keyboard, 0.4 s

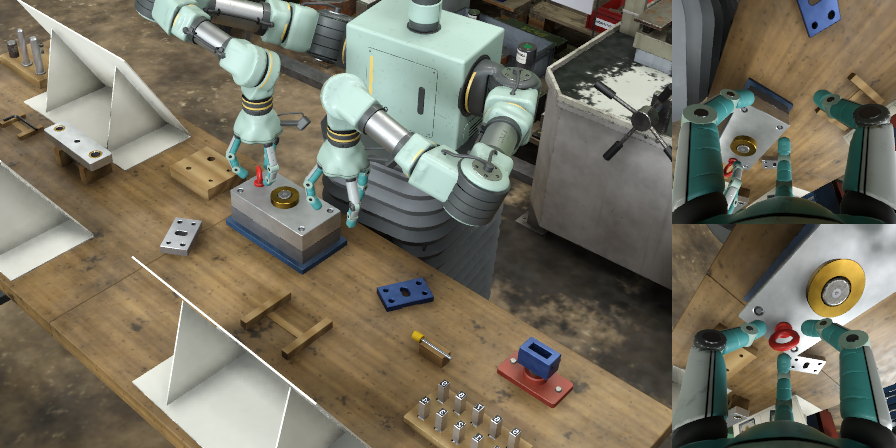R -148 1120 1552, -2 100 -2, -46 -3 -89, 46, tips 0 -31 146, 27 15 146, -27 16 146. L 19 1079 1388, 0 100 0, 35 0 -94, 76, tips 0 46 147, 40 -23 147, -40 -23 147. Camera 1243, 0 63 78, 100 -1 0

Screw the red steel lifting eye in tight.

R> q4 x5 thumb 0 4 0 index -3 -2 0 middle 3 -1 0 L> x1
